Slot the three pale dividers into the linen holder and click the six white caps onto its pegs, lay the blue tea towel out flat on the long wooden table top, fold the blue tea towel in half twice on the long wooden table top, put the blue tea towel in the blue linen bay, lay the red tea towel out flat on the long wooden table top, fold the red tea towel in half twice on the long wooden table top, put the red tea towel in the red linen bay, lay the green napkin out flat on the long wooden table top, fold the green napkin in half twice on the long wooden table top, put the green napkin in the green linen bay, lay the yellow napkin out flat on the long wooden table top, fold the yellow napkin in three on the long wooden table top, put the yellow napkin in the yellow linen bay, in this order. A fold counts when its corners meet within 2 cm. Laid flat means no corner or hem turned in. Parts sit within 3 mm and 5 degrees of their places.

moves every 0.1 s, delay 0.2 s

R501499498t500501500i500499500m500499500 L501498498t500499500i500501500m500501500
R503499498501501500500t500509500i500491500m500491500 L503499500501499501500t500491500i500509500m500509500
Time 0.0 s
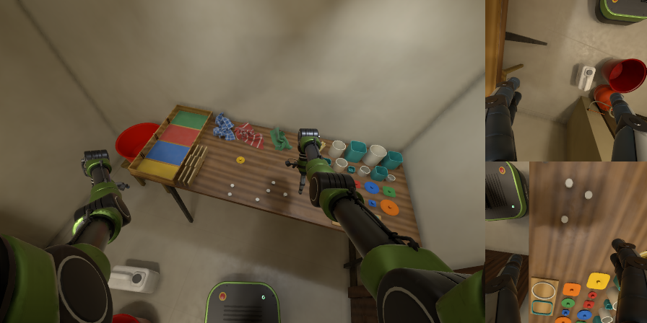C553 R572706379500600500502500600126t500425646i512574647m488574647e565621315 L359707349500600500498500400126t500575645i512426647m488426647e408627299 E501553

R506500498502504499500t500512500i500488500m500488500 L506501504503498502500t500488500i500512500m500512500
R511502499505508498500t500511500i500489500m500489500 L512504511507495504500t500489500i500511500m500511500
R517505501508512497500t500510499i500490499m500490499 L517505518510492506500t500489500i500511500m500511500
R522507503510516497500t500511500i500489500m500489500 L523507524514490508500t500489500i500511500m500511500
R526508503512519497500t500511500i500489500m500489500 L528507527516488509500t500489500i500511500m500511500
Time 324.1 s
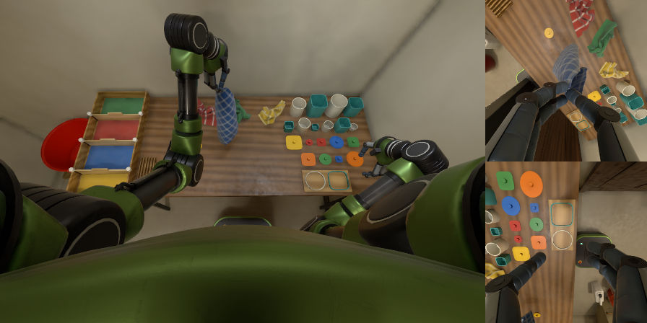C569 R620670315500600499511499401059t500461646i512538647m488538647e561650249 L484630371500600500563499578000t500508646i512495647m488496648e460635297 E500569

hold
hold
hold
hold
hold
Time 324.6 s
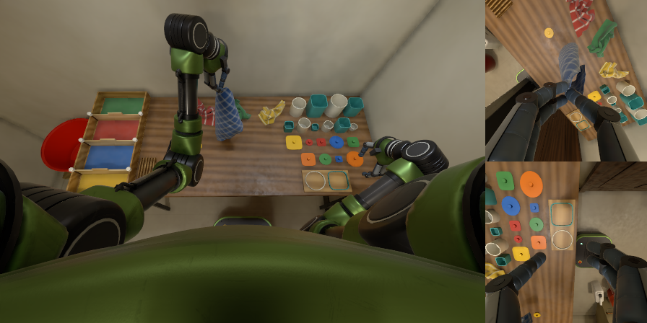C569 R620670315500600499511499401059t500461646i512538647m488538647e561650249 L484630371500600500563500578000t500508646i512495647m488496648e459635297 E500569

hold
hold
hold
hold
hold
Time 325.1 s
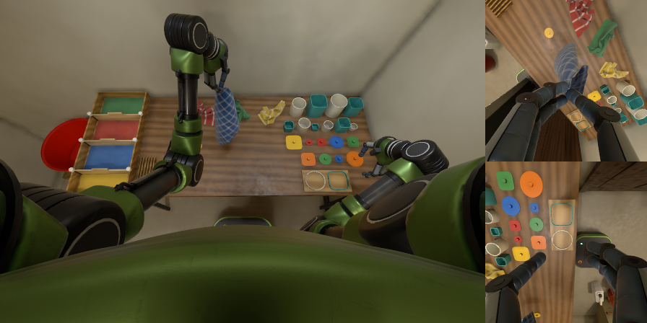C569 R620670315500600499511499401059t500461646i512538647m488538647e561650249 L484630371500600500563499578000t500508646i512495647m488496648e459635297 E500569

hold
hold
hold
hold
hold
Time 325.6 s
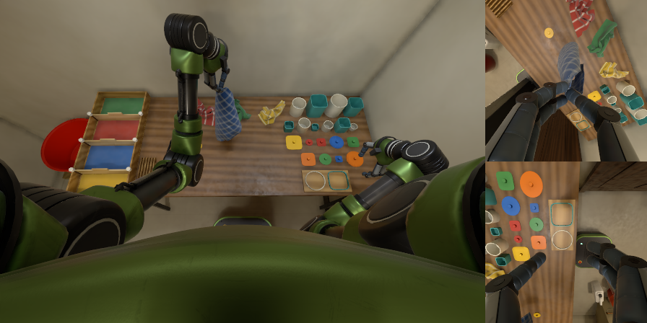C569 R620670315500600499511499401059t500461646i512538647m488538647e561650249 L484630371500600500563499578000t500508646i512495647m488496648e459635297 E500569

hold
hold
hold
hold
R497500501500500501500 L499499498501501500500
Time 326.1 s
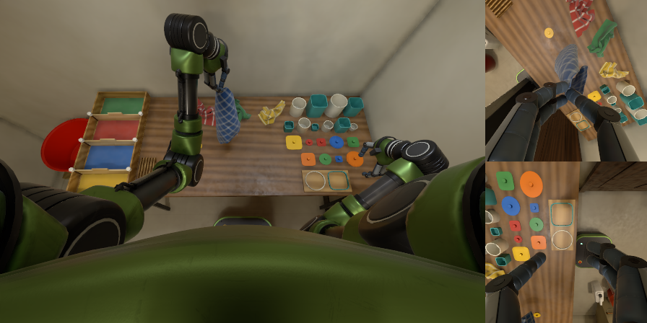C569 R620670315500600499511499401059t500461646i512538647m488538647e561650249 L484630371500600500563499578000t500508646i512495647m488496648e459635297 E500569

R493501504500499503500 L498499497502503500500
R488502508501498506500 L497499495503505501500
R483504513501498509500 L495499494505508501500
R477506518501497512500 L494499492506510502500
R472507523501496515500 L493499491508513502500
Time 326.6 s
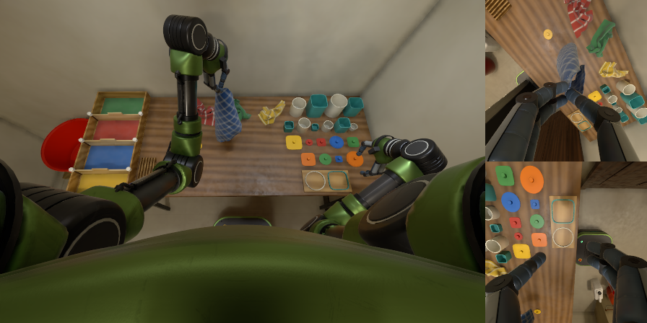C569 R618671317496600499512500401059t500461646i512538647m488538647e561650249 L483630371500600502565498576000t500508646i512495647m488496648e459636297 E500569

R468509526502496517500 L493499490509514502500
R466510529502495519500 L493499489510516502500
R464510530502495519500 L493499489510516503500
R463510531502495520500 L492500488510517503500
R462510531502495520500 L492500489510516503500
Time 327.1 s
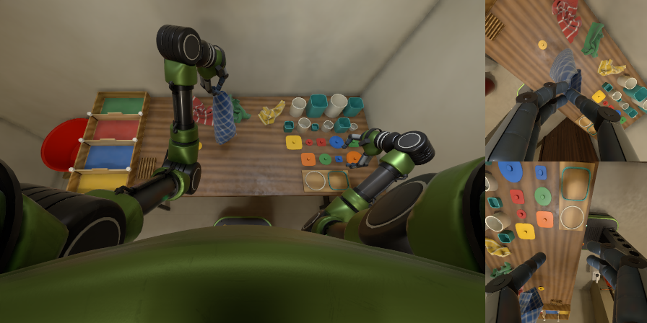C569 R607674326476597500516504401059t500461646i512538647m488538647e564650252 L481630368499599513578493562000t500508646i512495647m488496648e457639292 E500569

R462511532502496520500 L492500489510516502500
R461511531502496520500 L493499491509514502500
R459511530503496520500 L494499492507512502500
R456511527503496520500 L495499494505509501500
R454512525503497520500 L496499495504506501500
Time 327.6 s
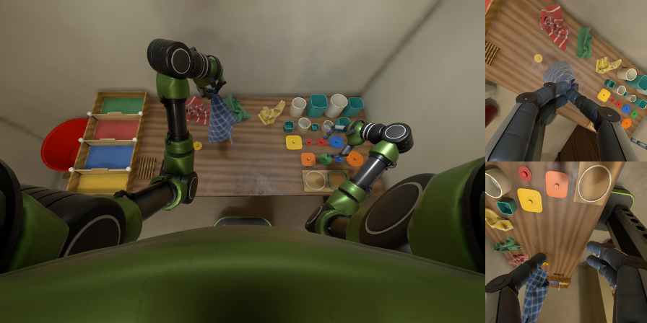C569 R592679339451587499521511403059t500461646i512538647m488538647e567650257 L478630364499596527589489544000t500508646i512495647m488496648e455642285 E500569

R451512524503498520500
R447512523503498520500 L498499497
R445512522503499520500
R443513521502499520500
R442513521502499520500
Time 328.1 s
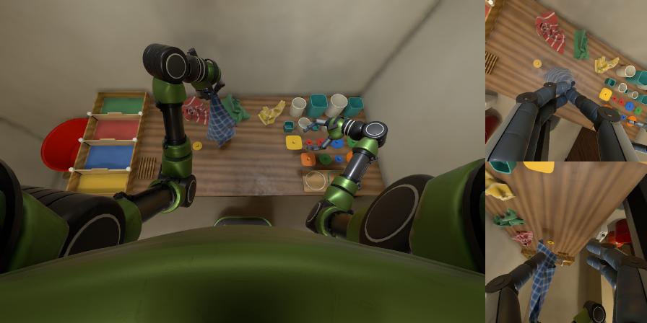C569 R573683349430571499521520404059t500461646i512538647m488538647e568649260 L478630363500595531592488537000t500508646i512495647m488496648e454643283 E500569

R442513521502499520500
R444513520503499519500
R447512519503499518500
R453510517503499516500
R460508515502499514500
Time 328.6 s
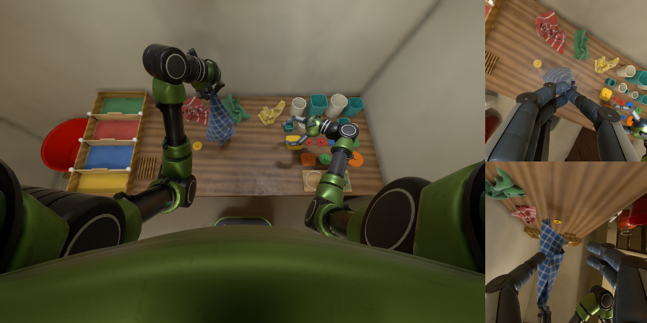C569 R551688358414551499517527405059t500461646i512538647m488538647e567649263 L478630363500595531592488537000t500508646i512495647m488496648e454643283 E500569

R470506511501500511500
R479504508501500508500
R487502504
hold
hold
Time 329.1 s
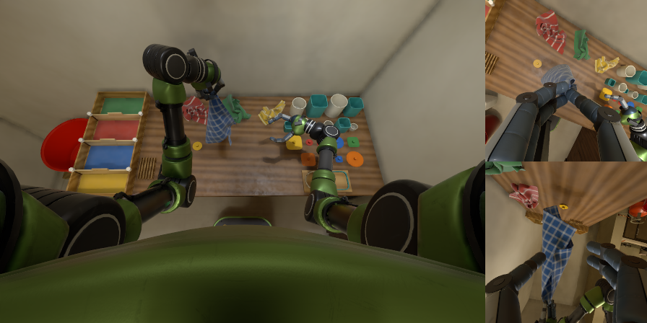C569 R537691363407536499513531406059t500461646i512538647m488538647e566648268 L478630363500595531592488537000t500508646i512495647m488496648e454643283 E500569

hold
hold
hold
hold
hold
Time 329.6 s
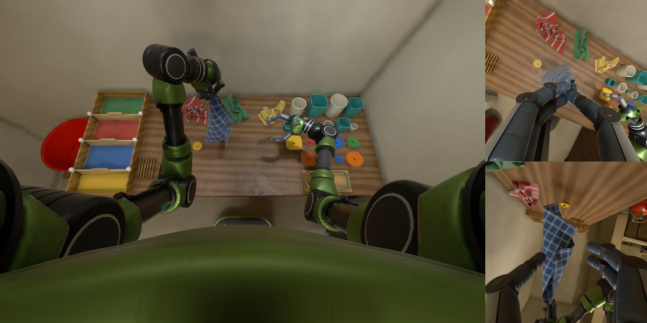C569 R536691363406535499513532406059t500461646i512538647m488538647e566648269 L478630363500595531592488537000t500508646i512495647m488496648e454643283 E500569

L501499498
hold
hold
hold
hold
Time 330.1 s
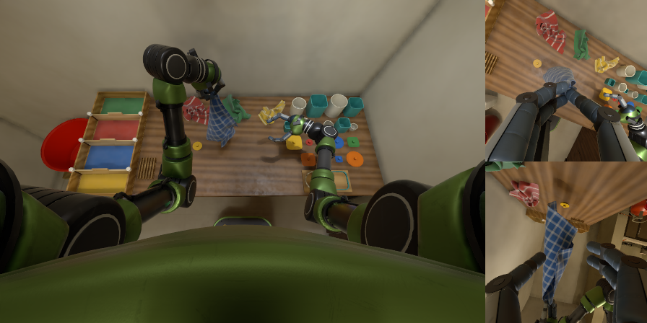C569 R536691363406535499513532406059t500461646i512538647m488538647e566648269 L478630363500595531592488537000t500508646i512495647m488496648e454643283 E500569

hold
hold
hold
hold
hold
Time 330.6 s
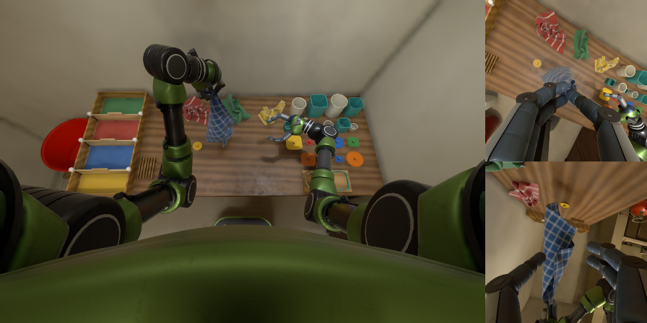C569 R536691363406535499513532406059t500461646i512538647m488538647e566648269 L478630363500595531592488537000t500508646i512495647m488496648e454643283 E500569

hold
hold
hold
hold
hold
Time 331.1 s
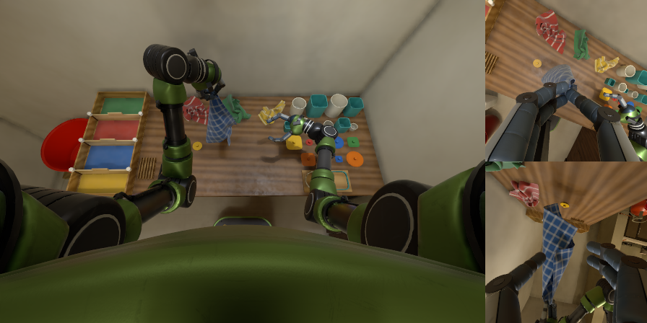C569 R536691363406535499513532406059t500461646i512538647m488538647e566648269 L478630363500595531592488537000t500508646i512495647m488496648e454643283 E500569

hold
hold
hold
hold
hold
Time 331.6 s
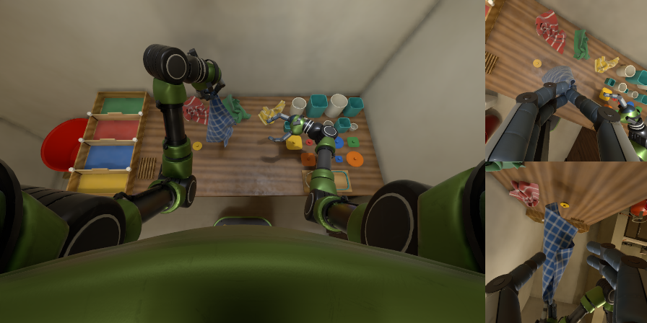C569 R536691363406535499513532406059t500461646i512538647m488538647e566648269 L478630363500595531592488537000t500508646i512495647m488496648e454643283 E500569

hold
hold
hold
hold
hold
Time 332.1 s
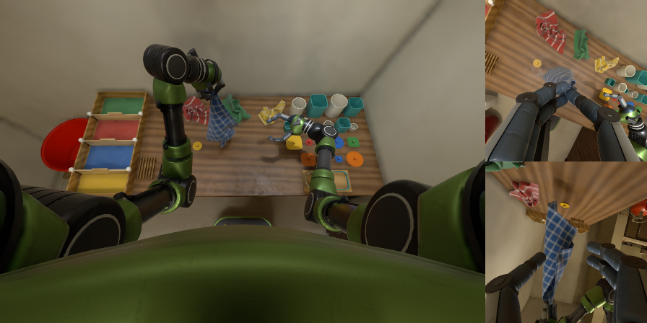C569 R536691363406535499513532406059t500461646i512538647m488538647e566648269 L478630363500595531592488537000t500508646i512495647m488496648e454643283 E500569

hold
hold
hold
hold
hold
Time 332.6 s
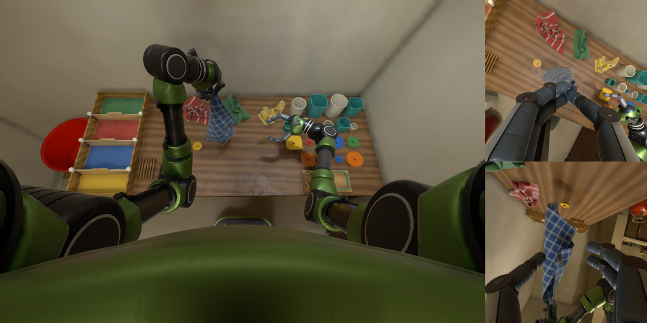C569 R536691363406535499513532406059t500461646i512538647m488538647e566648269 L478630363500595531592488537000t500508646i512495647m488496648e454643283 E500569

hold
hold
hold
hold
hold
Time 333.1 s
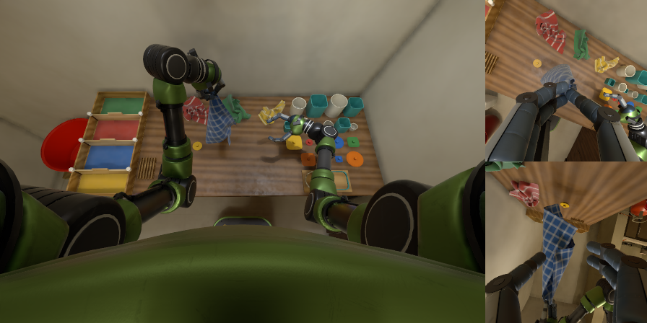C569 R536691363406535499513532406059t500461646i512538647m488538647e566648269 L478630363500595531592488537000t500508646i512495647m488496648e454643283 E500569

hold
hold
hold
hold
hold
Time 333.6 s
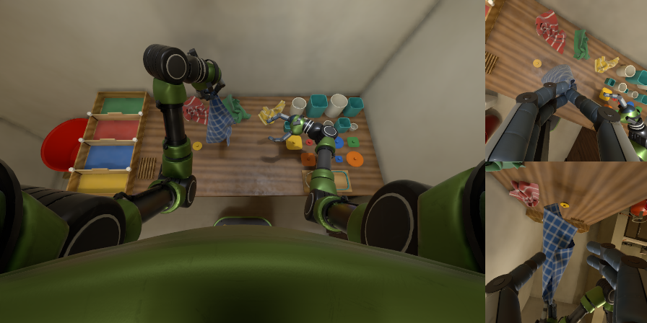C569 R536691363406535499513532406059t500461646i512538647m488538647e566648269 L478630363500595531592488537000t500508646i512495647m488496648e454643283 E500569

hold
hold
hold
hold
hold
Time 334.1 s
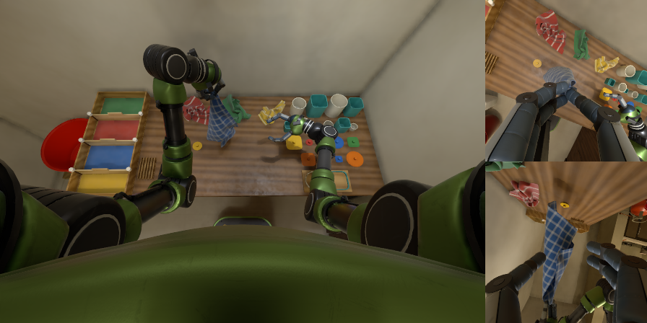C569 R536691363406535499513532406059t500461646i512538647m488538647e566648269 L478630363500595531592488537000t500508646i512495647m488496648e454643283 E500569

hold
hold
hold
hold
hold
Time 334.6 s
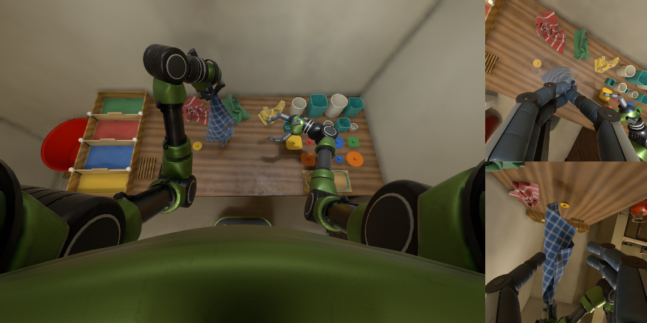C569 R536691363406535499513532406059t500461646i512538647m488538647e566648269 L478630363500595531592488537000t500508646i512495647m488496648e454643283 E500569

hold
hold
hold
hold
R495498499t500505500i500495500m500495500
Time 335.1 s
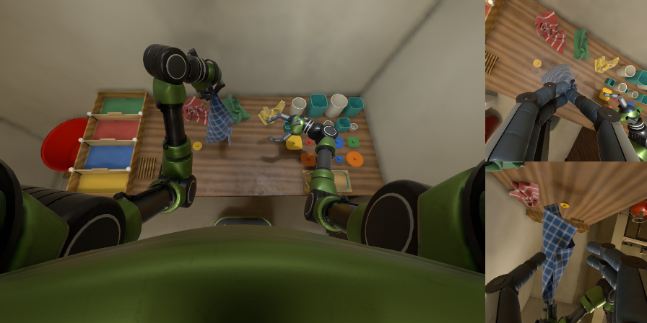C569 R536691363406535499513532406059t500461646i512538647m488538647e566648269 L478630363500595531592488537000t500508646i512495647m488496648e454643283 E500569

R489497499
R478494500t500505500i500495500m500495500
R468492500t500505500i500495500m500495500
R459490501t500502500i500498500m500498500
R455488501t500510498i500492499m500492499
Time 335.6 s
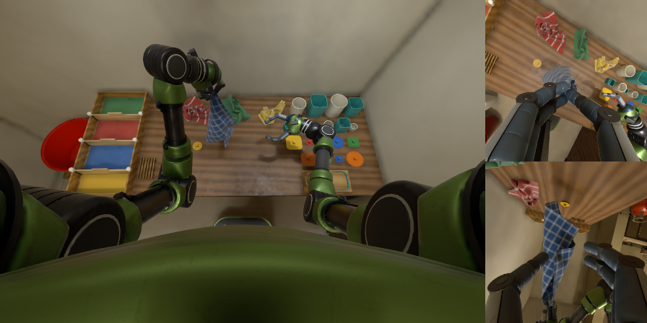C569 R533690364406535499513532406050t500466646i512533647m488533647e565648269 L478630363500595531592488537000t500508646i512495647m488496648e454643283 E500569

R453488502t500503499i500497499m500497499
R453487502t500509498i500493499m500493499
R455489502t500497501i500501500m500501500
R458490502
R464493502
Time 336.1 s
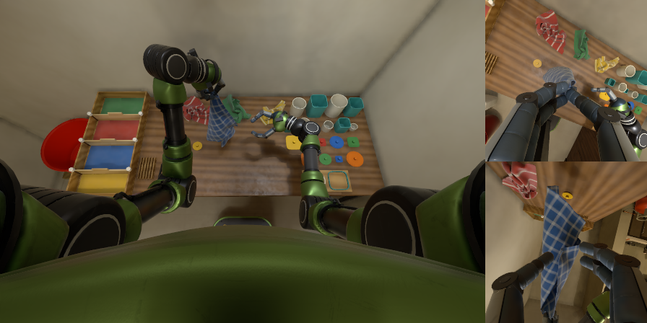C569 R516686365406535499513532406035t500475644i512527646m488527646e562649266 L478630363500595531592488537000t500508646i512495647m488496648e454643283 E500569

R468495501
R472497500
R474498499
R477499499
R479500499
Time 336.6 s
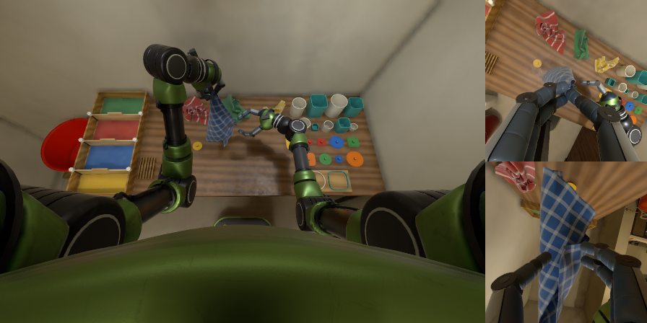C569 R502684366406535499513532406041t500470645i512529646m488529646e559649265 L478630363500595531592488537000t500508646i512495647m488496648e454643283 E500569

R483500499
R488500499
R493499499
hold
hold
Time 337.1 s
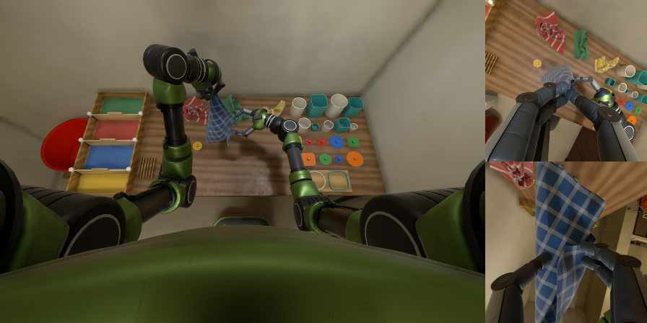C569 R495684366406535499513532406041t500470645i512529646m488529646e558649266 L478630363500595531592488537000t500508646i512495647m488496648e454643283 E500569

hold
hold
hold
hold
R501500498
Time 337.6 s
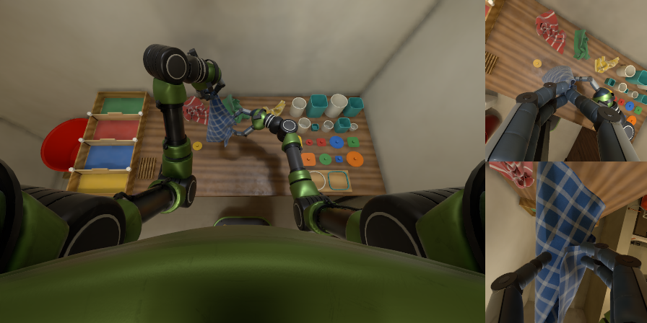C569 R495684366406535499513532406041t500470645i512529646m488529646e558649266 L478630363500595531592488537000t500508646i512495647m488496648e454643283 E500569

hold
hold
R500499499
Rt500505500i500496500m500496500
hold
Rt500505500
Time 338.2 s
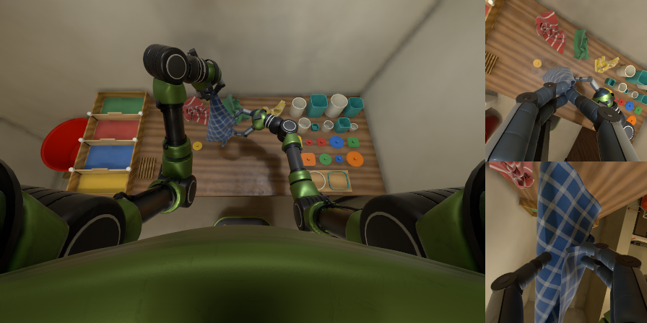C569 R495684366406535499513532406041t500470645i512529646m488529646e558649266 L478630363500595531592488537000t500508646i512495647m488496648e454643283 E500569

Rt500505500i500496500m500496500
Rt500505500i500496500m500496500
Rt500505500
Rt500505500i500496500m500496500
Rt500505500i500496500m500496500
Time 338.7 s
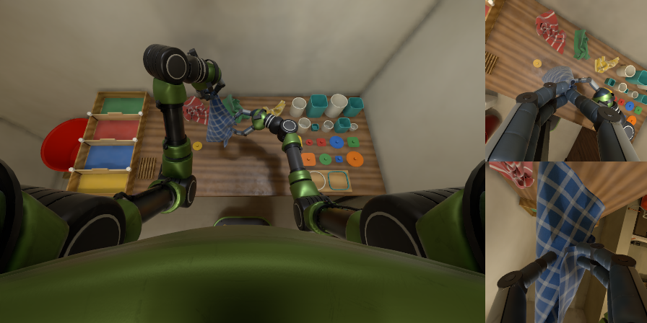C569 R495684366406535499513532406027t500478645i512523646m488523646e558649266 L478630363500595531592488537000t500508646i512495647m488496648e454643283 E500569

Rt500505500
Rt500505500i500496500m500496500
Rt500505500i500496501m500496501
Rt500505500
Rt500505500i500496500m500496500
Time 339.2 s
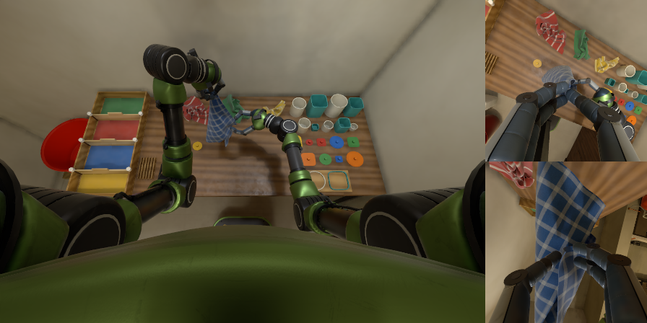C569 R495684366406535499513532406015t500486645i512518646m488518646e558649266 L478630363500595531592488537000t500508646i512495647m488496648e454643283 E500569

Rt500505500i500494500m500494500
Rt500505500i500494500m500494500
Rt500505500i500495500m500495500
Rt500505500i500494500m500494500
Rt500505500i500494500m500494500
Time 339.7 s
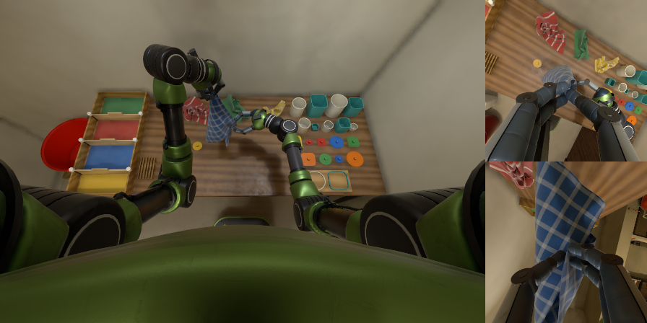C569 R495684366406535499513532406001t500493646i512511647m488511647e558649266 L478630363500595531592488537000t500508646i512495647m488496648e454643283 E500569

Ri500494499m500494499
Rt500502499i500492499m500492499
Rt500504498i500496498m500496498
Rt500508496i500494497m500493497
Rt500511496i500493497m500493497
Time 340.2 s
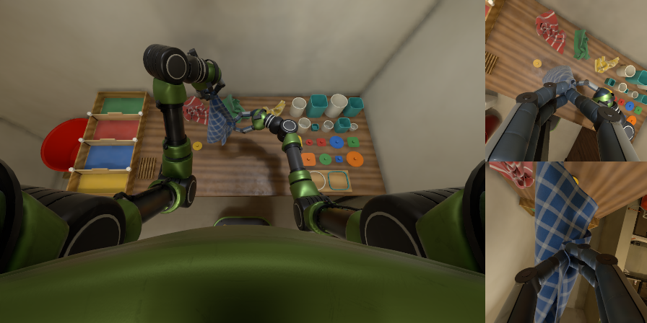C569 R495684366406535499513532406000t500493647i512507648m488507648e558649266 L478630363500595531592488537000t500508646i512495647m488496648e454643283 E500569

Ri500493497
hold
hold
hold
hold
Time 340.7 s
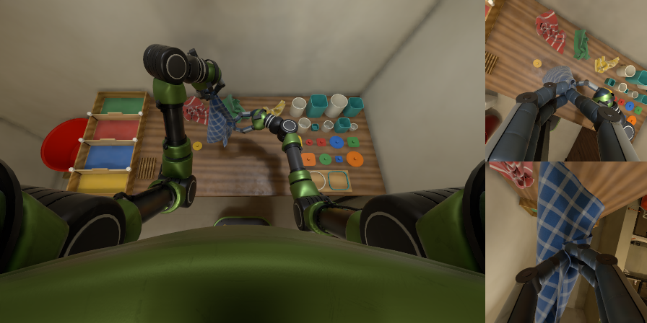C569 R495684366406535499513532406000t500495647i512507648m488508648e558649266 L478630363500595531592488537000t500508646i512495647m488496648e454643283 E500569

hold
hold
hold
hold
hold
hold
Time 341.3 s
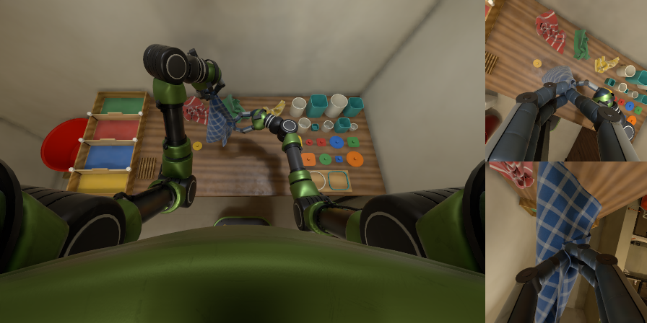C569 R495684366406535499513532406000t500495647i512507648m488508648e558649266 L478630363500595531592488537000t500508646i512495647m488496648e454643283 E500569

hold
hold
hold
R502497500501500499500 L499499500
R505495501501499497500 L499498501500500499500
R509492503502499495500 L498496503499499499500
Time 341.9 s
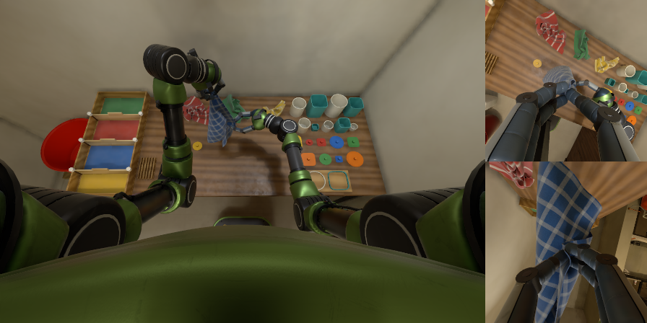C569 R495684366406535499513532406000t500495647i512507648m488508648e558649266 L478630363500595531592488537000t500508646i512495647m488496648e454643283 E500569

R512488505502498493500 L497495505498498498500
R516484507503497490500 L497493508497496497500
R520480509504497487500 L496493510497495497500
R524477511505496485500 L496493511497495497500
R526475511505496484500 L495493512496494496500
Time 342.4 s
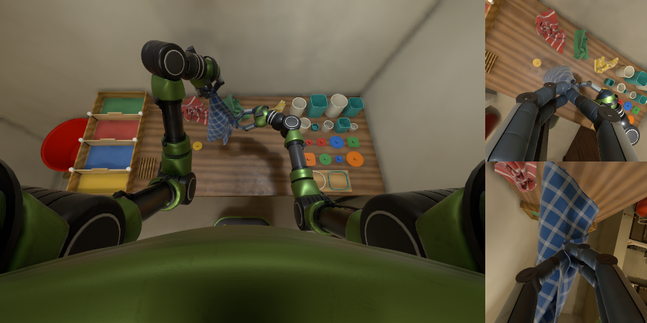C569 R498681367409541498517533407000t500495647i512507648m488508648e558649267 L477629365501596529591487539000t500508646i512495647m488496648e454642285 E500569

R526473511505496483500 L494494512496494496500
R526472511505496483500 L494495512496494496500
R526469511506496483500 L494496512496494496500
R526468511506496483500 L495498512496494496500
R526467510505496483500 L495499513496494496500
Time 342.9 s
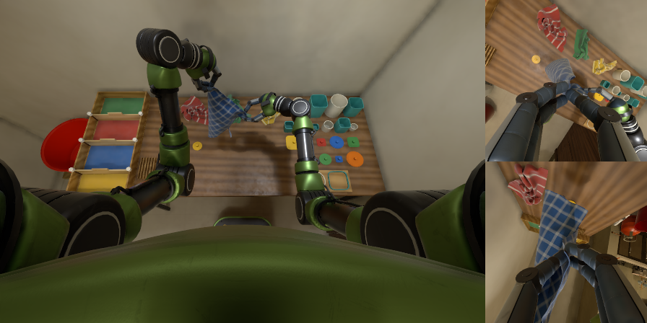C569 R508672372420559497528534410000t500495647i512507648m488508648e559648270 L475627370504597524587485546000t500508646i512495647m488496648e453640291 E500569

R524466511505496483500 L495501513496494496500
R524465511505496483500 L496502513497494496500
R523464512505495482500 L497503513497494496500
R521464512505495483500 L498503513497494496500
R520464512505496483500 L500503513496494496500
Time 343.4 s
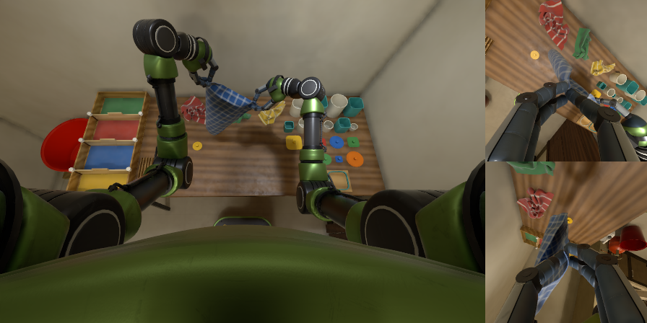C569 R518660376435576499541533415000t500495647i512507648m488508648e560645278 L474627375507598519582483554000t500508646i512495647m488496648e452637295 E500569

R518465511506496483500 L501503513496494496500
R517465511506496483500 L503503513496494496500
R515465510506496482500 L505503513496494496500
R514465510505496483500 L506503512496494496500
R512466509505496483500 L507502512497494496500
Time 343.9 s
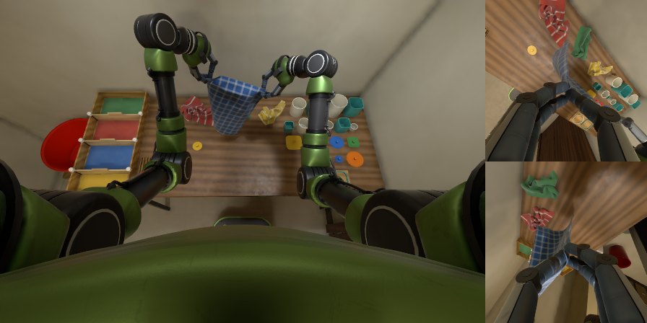C569 R526647381454589501553529420000t500495647i512507648m488508648e560641288 L474628380511598515577482561000t500508646i512495647m488496648e451635298 E500569

R511468509505496484500 L507501512497495496500
R509471508504496486500 L506501510497495496500
R508476507504497488500 L506501508497496497500
R506482505503498491500 L504501506498497498500
R504487503502498493500 L503500504499498498500
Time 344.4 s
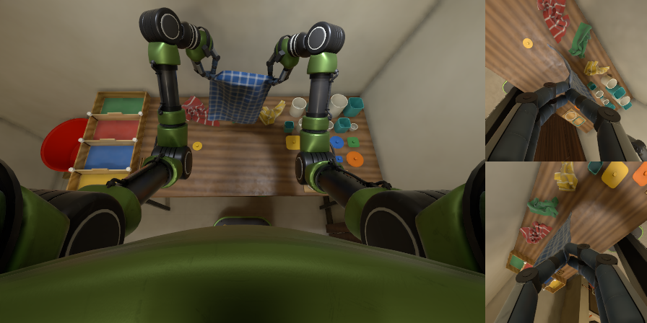C569 R531635386474596506562521425000t500495647i512507648m488508648e558635298 L476629385516598511571481568000t500508646i512495647m488496648e452633301 E500569

R503492501
L501499500
hold
R500499499
hold
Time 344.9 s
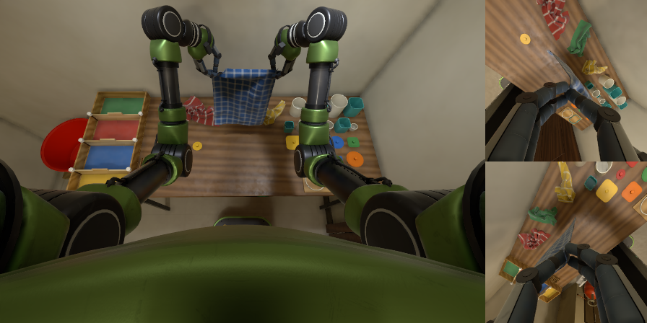C569 R533630387483598508566517427000t500495647i512507648m488508648e557633302 L477630387518598509568481570000t500508646i512495647m488496648e452632302 E500569

hold
hold
hold
hold
hold
